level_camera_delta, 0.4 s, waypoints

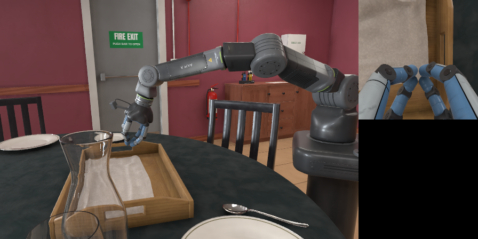R -183 261 875, -37 93 9, 50 12 86, 9, tips 0 -13 147, 13 0 146, 0 12 146, -12 0 147. Camera 347, 0 21 98, 100 2 0

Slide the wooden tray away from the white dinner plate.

R499497496496499500501t500500499i501500500m500500500r500500500
